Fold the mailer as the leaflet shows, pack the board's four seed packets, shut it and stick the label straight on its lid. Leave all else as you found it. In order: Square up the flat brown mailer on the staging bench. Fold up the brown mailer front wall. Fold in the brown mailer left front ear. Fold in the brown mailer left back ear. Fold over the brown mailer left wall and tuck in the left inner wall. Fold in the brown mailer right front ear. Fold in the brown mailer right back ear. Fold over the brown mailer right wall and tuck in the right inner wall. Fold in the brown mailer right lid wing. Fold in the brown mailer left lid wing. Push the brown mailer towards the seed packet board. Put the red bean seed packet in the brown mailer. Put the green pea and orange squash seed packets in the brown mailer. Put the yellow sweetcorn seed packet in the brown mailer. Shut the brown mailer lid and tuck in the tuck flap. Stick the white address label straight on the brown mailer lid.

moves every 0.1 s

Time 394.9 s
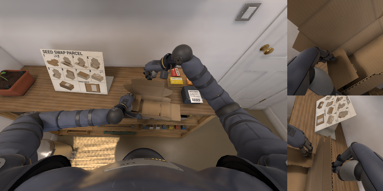C556 R514604345495600506415493552000t513553621i520541621m506555626r487551622l472553610e594598294 L487646328510597523481525405095t516509622i520404627m504394625r487393622l472396602e397597282 E500556

hold
hold
Li500501500
Li501500500m500502501
Li501499500
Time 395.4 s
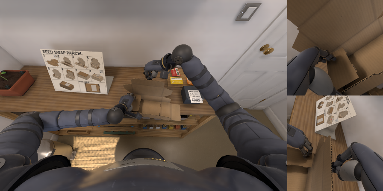C556 R514604345495600506415493552000t513553621i520541621m506555626r487551622l472553610e594598294 L487646328510597523481524405095t516509622i521404626m504393626r487393622l472396602e397597282 E500556

R500501502
Li500499500
R500501501
hold
hold
Lt501499500m500503500
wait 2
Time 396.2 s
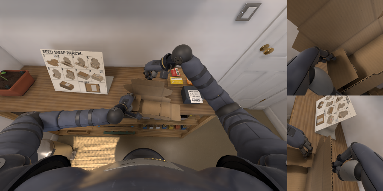C556 R514604345495600506415493552000t513553621i520541621m506555626r487551622l472553610e594598294 L487646328510597523481524405096t516509622i521403626m504393625r487393622l472396602e397597281 E500556

Li499499500
hold
Lm500503501
Li500499499
hold
Li500498499
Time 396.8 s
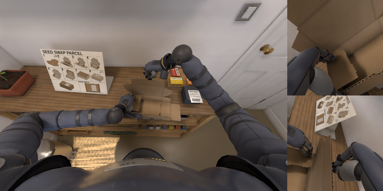C556 R514604345495600506415493552000t513553621i520541621m506555626r487551622l472553610e594598294 L487646328510597523481524405096t516509622i520401626m504393625r487393622l472396602e397597282 E500556

Li500495499
Li501494499m500504502
Li501495499
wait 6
Lm501504501
hold
hold
hold
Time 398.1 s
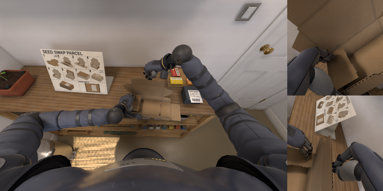C556 R514604345495600506415493552000t513553621i520541621m506555626r487551622l472553610e594598294 L487646328510597523481525405096t516509622i521394624m504393625r487393622l472396602e397597282 E500556

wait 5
Lt500499500m500504500
hold
hold
Lm500505501
hold
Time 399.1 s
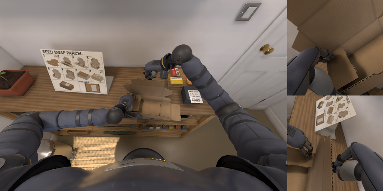C556 R514604345495600506415493552000t513553621i520541621m506555626r487551622l472553610e594598294 L487646328510597523481524405096t516509622i521394624m504393625r487393622l472396602e397597282 E500556

hold
Lm500505502
Lt499499501
hold
hold
hold
hold
hold
hold
Lt500499500
hold
hold
hold
hold
hold
hold
hold
hold
hold
hold
hold
hold
hold
hold
hold
hold
Lm500505501
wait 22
Lm501505502
hold
hold
hold
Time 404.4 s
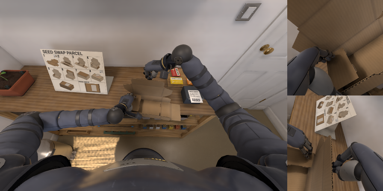C556 R514604345495600506415493552000t513553621i520541621m506555626r487551622l472553610e594598294 L487646328510597523481525405096t515509622i521394624m504394626r487393622l472396602e397597282 E500556

Lt499499500m500505501
hold
hold
hold
Lm500504500
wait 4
Lt500499500
hold
hold
Lm501505502
hold
hold
hold
R502493513
R504484522 Lm500505501
R505474517
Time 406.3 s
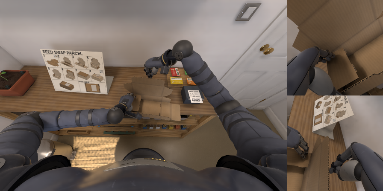C556 R514601350495600506415493552000t513553621i520541621m506555626r487551622l472553610e593596296 L487646328510597523481524405096t516509622i521394624m504394625r487393622l472396602e397597282 E500556

R505470504
R505479487501500499500
R504492473501500497500
R504500466501500497500
R504503466501500497500
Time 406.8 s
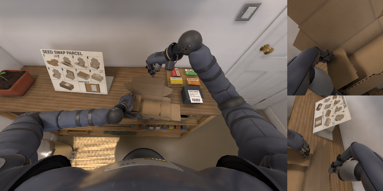C556 R517592341498600508415494552000t513553621i520541621m506555626r487551622l472553610e595592297 L487646328510597523481524405096t516509622i521394624m504394625r487393622l472396602e397597282 E500556

R504509469501499497500
R503516472501499497500
R502523476501498497500
R502528479501498498500
R502531485501498499500
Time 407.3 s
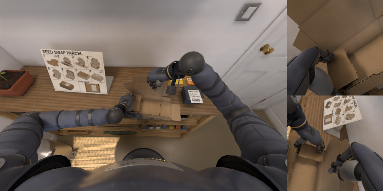C556 R519601326503599511413497550000t513553621i520541621m506555626r487551622l472553610e601598289 L487646328510597523481524405096t516509622i521394624m504394625r487393622l472396602e397597282 E500556

R503533490500499499500
R502534496
R501536500
R501537502
R502537503
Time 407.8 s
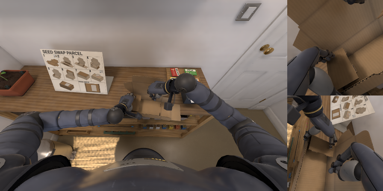C556 R519620324504599511413498549000t513553621i520541621m506555626r487551622l472553610e605605278 L487646328510597523481524405096t516509622i521394624m504394625r487393622l472396602e397597282 E500556

R502536503
R501536503
R500536503
R500536504
R500536505
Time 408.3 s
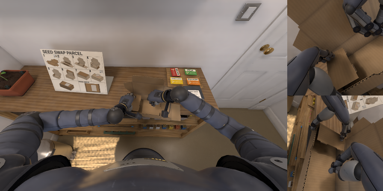C556 R520640325504599511413498549000t513553621i520541621m506555626r487551622l472553610e606610269 L487646328510597523481524405096t516509622i521394624m504394625r487393622l472396602e397597282 E500556

R500536505
R501536505
R501533506
R501520505
R500507501
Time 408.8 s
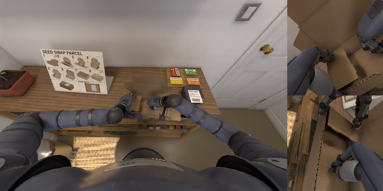C556 R520657328504599511413498549000t513553621i520541621m506555626r487551622l472553610e604613266 L487646328510597523481524405096t516509622i521394624m504394625r487393622l472396602e397597281 E500556

hold
hold
hold
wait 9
R500502501
R500504501
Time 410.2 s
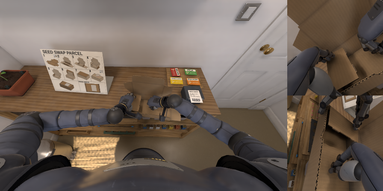C556 R520657328504599511413498549000t513553621i520541621m506555626r487551622l472553610e604613265 L487646328510597523481524405096t516509622i521394624m504394625r487393622l472396602e397597282 E500556

R500506501
R501508501
R501509501 Lm500505501
hold
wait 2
R502509501
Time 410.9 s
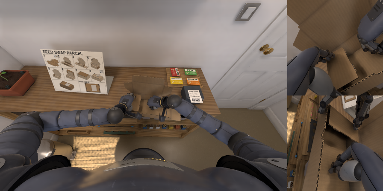C556 R520658329503599512413497549000t513553621i520541621m506554625r487551622l472553610e604614266 L487646328510597523481524405096t516509622i521394624m504393625r487393622l472396602e397597282 E500556

hold
hold
Lm500506501
hold
hold
Lm500507501
hold
hold
hold
hold
Lm500507501
hold
Lm500508501
hold
hold
Lt500499500
hold
hold
hold
hold
hold
Lm500508501
hold
hold
hold
Lm500508502
hold
hold
R501510501
hold
hold
hold
Lm500509501
hold
hold
hold
hold
Lm501508501
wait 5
Lm500508501
hold
Lt501500500
hold
Lm500507501
hold
hold
Lm500507502
hold
hold
Lt500499500
Lm499507501
hold
hold
Lm500506501
Lt499499501
hold
hold
Lt500499500
hold
hold
hold
Lm500506500
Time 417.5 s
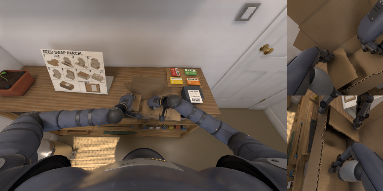C556 R520658329503599512413497549000t513553621i520541621m506554624r487551622l472553610e604614266 L487646328510597523481524405096t516509622i521394624m504394626r487393622l472396602e397597282 E500556

hold
hold
Lm501506501
hold
hold
hold
Lm500506502
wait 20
Lt499499500
hold
hold
hold
hold
hold
hold
hold
hold
hold
hold
hold
hold
hold
hold
hold
hold
Lt500499500
hold
hold
Lm500507501
hold
hold
hold
hold
hold
hold
hold
hold
Lm500506501
hold
hold
hold
hold
hold
hold
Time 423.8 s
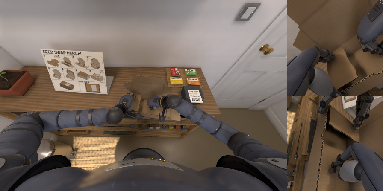C556 R520658329503599512413497549000t513553621i520541621m506554624r487551622l472553610e604614266 L487646328510597523481524405096t516508622i521394624m504394625r487393622l472396602e397597282 E500556

L498504494500502501500
L497505488501505501500
L495506489503508501500t500502501
L494507494504510500500t500504501
L495507497504511499500
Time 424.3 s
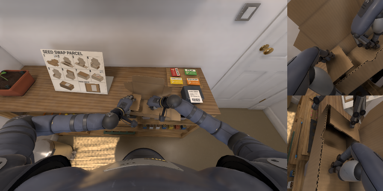C556 R520658329503599512413497549000t513553621i520541621m506553624r487551622l472553610e604614266 L485647324513595529469531410096t515511623i521394624m504394625r487393622l472396602e392596278 E500556

L495507497504511499500t500502500
L495507497504512499500
L494507498504512500500m501507501e487488492
L494506499503512499500
L495505501502512499500
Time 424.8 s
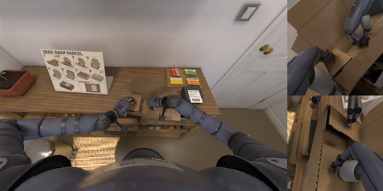C556 R520658329503599512413497549000t513553621i520541621m506553624r487551622l472553610e604614266 L483649323521592534451540423096t515512623i521394624m504394625r487393622l472396602e385590273 E500556

L495505502501513499500m501506501
L495505503500513499500
L494504503500513499500
L495504503500513499500
L495504504500513499500m501504501
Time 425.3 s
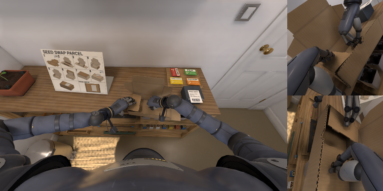C556 R520658329503599512413497549000t513553621i520541621m506554624r487551622l472553610e604614266 L481650324531590530435543438096t515512623i521394624m504395625r487393622l472396602e381585270 E500556

L495504504500513499500
L496503505500513500500
L497502506499513501500
L497503506499514501500m501503501
L497503506499514501500
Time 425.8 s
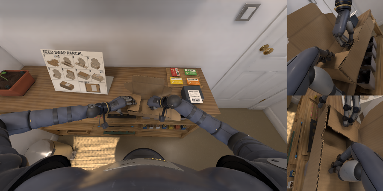C556 R520658329503599512413497549000t513553621i520541621m506553624r487551622l472553610e604614266 L479650325537590522421543456096t515512623i521394624m504395626r487393622l472396602e380581272 E500556

L498503506498513501500m501502501
L498502507498513501500i500503501m500501500r500503500l500502501
L500502507499513503500t500494502i499506502r500508500l501505503
L502501508499513504500t500492502i499506502
L503500508498512504500i500505501m500502500r500505500l500504502
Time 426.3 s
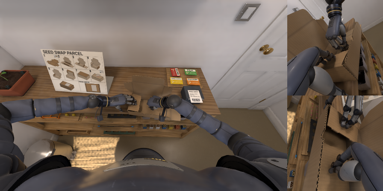C556 R520658329503599512413497549000t513553621i520541621m506554624r487551622l472553610e604614266 L479650328538592512411540476094t516506625i521399626m504396626r487400621l472400605e383575281 E500556

L502500508498512505500t500495501i500505501m500503500r500501500l500503502e510490520
L502500508498512505500t499496501i500505500m500504500r500502500l500503501
L503500508498512505500
L506499507499512506500t500497501i500504500m500503500l500501501
L508498506500511507500r500502500
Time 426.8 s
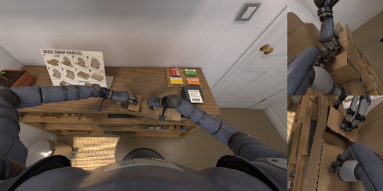C556 R520658329503599512413497549000t513553621i520541621m506553624r487551622l472553610e604614266 L481649330531595502405531496084t515501626i520404626m504400625r488403621l473406607e389569291 E500556

L509498505500511508500
L508498505500510508500t500499500i500502500
L508498506500510508500t500498500m500501500r500502500
L508499506500510508500t500497500i500503500l500501500
L505500504500506505500t500496500i500503500m500502500r500502500l500501501
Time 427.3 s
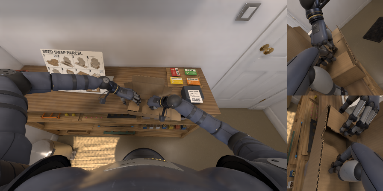C556 R520658329503599512413497549000t513553621i520541621m506553624r487551622l472553610e604614266 L485647332517598498403517515078t515497626i520407626m504402625r488405621l472405607e399562302 E500556

Lt500495500i500504500m500503500r500502500l500501501
L500501502t500494500i500504501m500504500r500502500l500502501
Lt500493500i500505501m500504500r500503500
L500501502t500493499i500507500m500504500l500502501
Lt500494499i500507500r500503500
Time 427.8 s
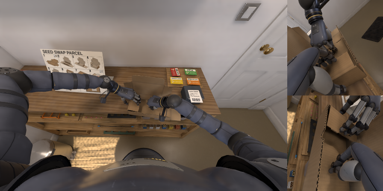C556 R520658329503599512413497549000t513553621i520541621m506554624r487551622l472553610e604614266 L485647332517599498403517515063t515487626i520411626m504407625r488409621l473409609e400561303 E500556

Lt500493499i500508500m500504500r500503500l500501500
Lt500491498i500511499m500507499r500503500l500505501
Lt501488498i500514499m500510500r500503500
Lt501486496i500514498m500511499r500503500l500503500
Lt499511500i501499500m500503500r500504500
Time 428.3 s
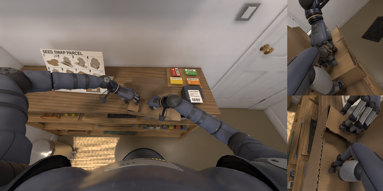C556 R520658329503599512413497549000t513553621i520541621m506553624r487551622l472553610e604614266 L485647332517599498403517515039t516475623i520422625m504420625r488414621l473414609e399561303 E500556

Lt499516500i501495500
Lt499517501i501493501
Lt500506500i500496500m500498501r500501500
Lt500500501i500499500
Lt500495500i500504500m500502501r500503500l500503500
